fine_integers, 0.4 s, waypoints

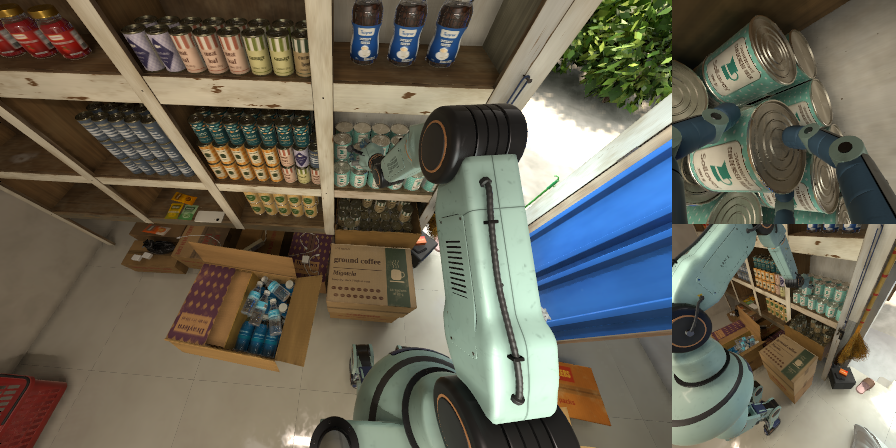R 740 144 502, 89 25 -38, 42 -78 46, 52, tips 0 -48 146, 6 4 145, -40 24 146. Base. Camera 41 213 1079, 52 2 -85, 4 -100 0
74048,14354,50229,23057,9735,16624,5159,0,-4757,14616,585,367,14543,-4037,2389,14599,0,0,0

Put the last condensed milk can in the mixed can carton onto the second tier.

74019,14362,49871,23040,9731,16643,3700,0,-2071,13922,-1026,-436,13515,-750,-19,13197,20,-7,-1
